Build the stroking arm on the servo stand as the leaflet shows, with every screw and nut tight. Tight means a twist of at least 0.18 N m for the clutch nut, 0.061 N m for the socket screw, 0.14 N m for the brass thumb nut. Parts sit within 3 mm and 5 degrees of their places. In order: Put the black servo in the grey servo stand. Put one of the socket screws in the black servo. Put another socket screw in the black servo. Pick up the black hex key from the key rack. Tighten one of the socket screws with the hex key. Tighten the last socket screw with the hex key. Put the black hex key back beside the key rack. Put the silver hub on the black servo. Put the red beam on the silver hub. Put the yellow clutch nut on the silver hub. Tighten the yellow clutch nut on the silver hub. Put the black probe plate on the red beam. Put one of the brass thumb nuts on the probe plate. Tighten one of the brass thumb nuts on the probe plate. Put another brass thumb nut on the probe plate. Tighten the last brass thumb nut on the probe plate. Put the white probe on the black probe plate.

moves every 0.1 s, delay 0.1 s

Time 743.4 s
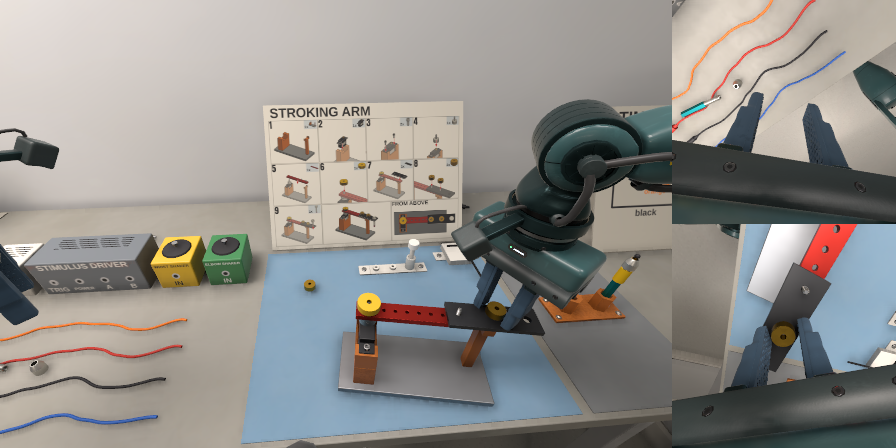C537 R550583311500600501430499571028e618517279 L416571305500600500566500425040e369537251 E494537

R500500501500445500500
R500500500500444500500e502507502
R500500500500444500500e500501500
R500500500500445500500
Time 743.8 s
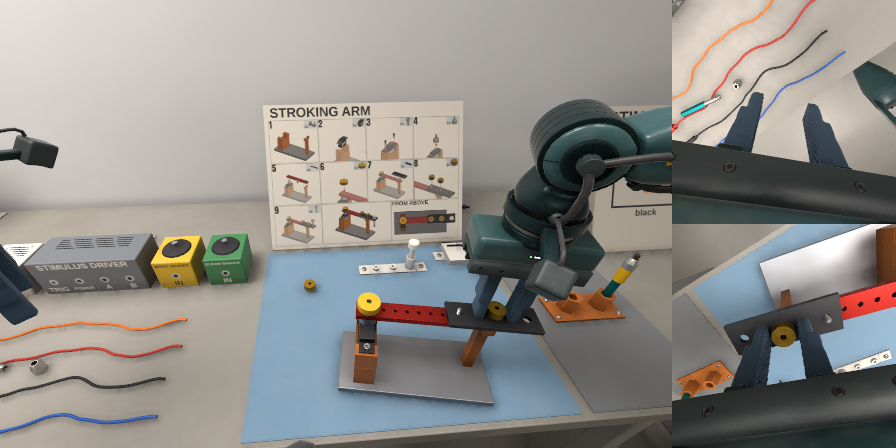C537 R551583311500600501400500497028e619519280 L416571305500600500566500425040e369537251 E494537

R499499500501445500500
R499500500501448500500
R500501500500467500500
R500500500500488500500
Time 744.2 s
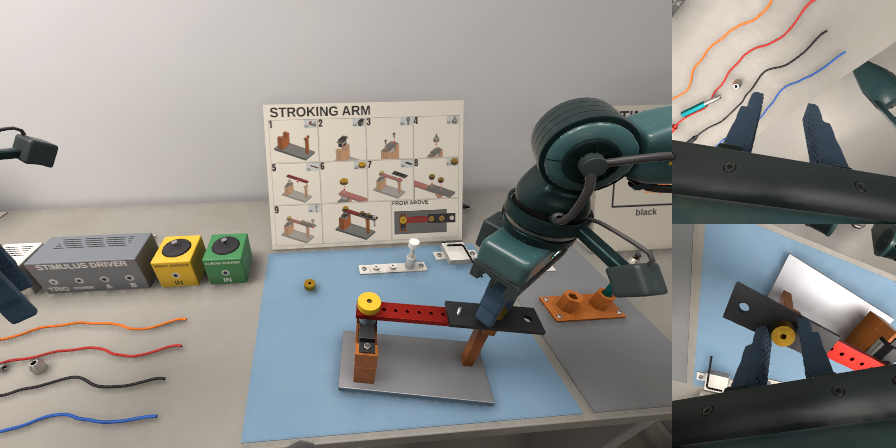C537 R550583311499600501429501429028e618518280 L416571305500600500566500425040e369537251 E494537

hold
hold
R501500500500523500472
R501500500500545500500e498497500
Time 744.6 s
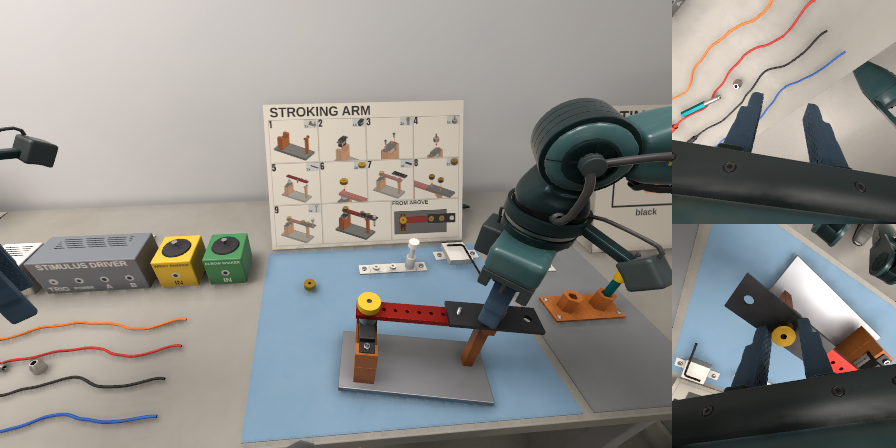C537 R550583311499600501430501429028e619518279 L416571305500600500566500425040e369537251 E494537

R500500500499555500500
R500500500499555500500
R500500500500556500500e498495499
R500500500500555500500
